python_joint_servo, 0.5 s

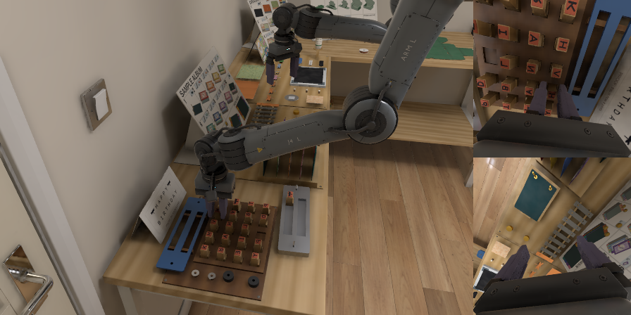R joints -15 4 -1 117 15 -102 32, 340 -272 210, 0 0 -100, 71 71 0, 94. L joints 9 7 -3 65 -24 -72 -65, 450 261 39, -1 0 -100, 100 0 -1, 24. Torso joints 771. Base. Camera 238 953 735, 18 -79 -58, -98 -20 -2
right.servo_j([-0.263, 0.067, -0.026, 2.036, 0.268, -1.777, 0.562])
right.gripper.move(0.094)
left.servo_j([0.150, 0.121, -0.050, 1.132, -0.420, -1.258, -1.143])
left.gripper.move(0.024)
torso.move(0.771)
base.move(0.000, 0.000, 0.000)

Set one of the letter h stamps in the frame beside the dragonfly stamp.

left.servo_j([0.159, 0.125, -0.065, 1.105, -0.409, -1.233, -1.144])
left.gripper.move(0.000)
